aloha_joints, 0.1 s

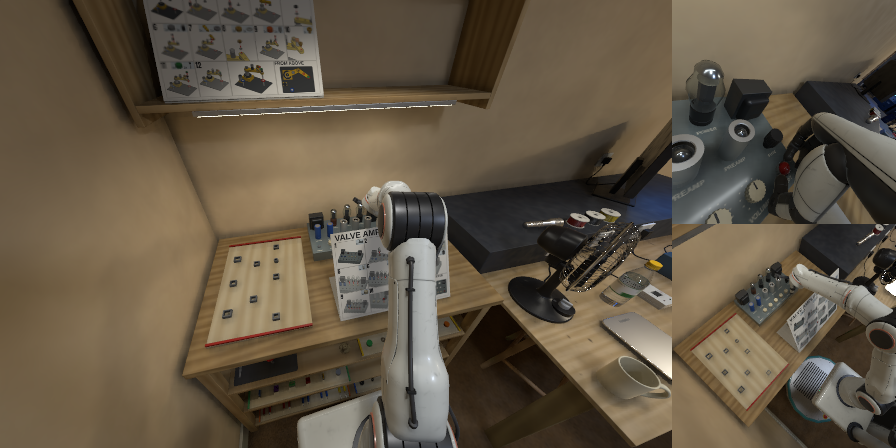R joints 18 36 86 -56 46 65, 716 -300 872, 0 0 -100, 43 -90 0, 14, tips 24 41 154, 25 91 157, 9 61 103, -14 58 89, -30 56 81. Torso joints 465. Base. Camera 26 132 1545, 77 -21 -61, -27 -96 0
[0.314, 0.629, 1.500, -0.972, 0.801, 1.126, 0.10, 0.024, 0.041, 0.154, 0.025, 0.091, 0.157, 0.009, 0.061, 0.103, -0.014, 0.058, 0.089, -0.030, 0.056, 0.081, 0.465, 0.000, 0.000, 0.000]

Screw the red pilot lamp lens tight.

[0.333, 0.607, 1.536, -0.925, 0.701, 1.048, 0.10, 0.025, 0.042, 0.154, 0.024, 0.090, 0.156, 0.009, 0.062, 0.104, -0.014, 0.057, 0.093, -0.030, 0.055, 0.084, 0.465, 0.000, 0.000, 0.000]
